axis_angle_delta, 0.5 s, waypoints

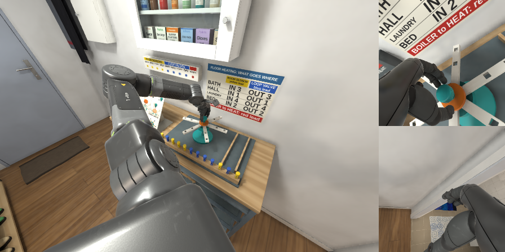R 540 -176 609, -1 0 -100, 100 0 -1, 96, tips 15 -12 123, 21 106 124, 4 106 125, -13 107 122, -28 104 102. L 371 598 175, -1 -1 -100, -83 -56 1, 42, tips 15 -18 124, 24 -75 126, 7 -75 125, -10 -41 66, -21 -39 59. Base. Head 65 40. Camera 27 79 636, 32 69 -65, 90 -43 0

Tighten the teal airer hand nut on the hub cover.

right position: 0.0 0.0 0.0
left position: 0.2 0.2 0.1; rotation: 0.01 0.00 1.00 64.2; gripper: 4.2; thumb: 0.0 -0.1 0.0; index: 0.0 0.0 0.0; middle: 0.0 0.1 0.0; ring: 0.0 0.0 -0.1; little: 0.1 0.0 0.0
base: 0.0 0.0 0.0
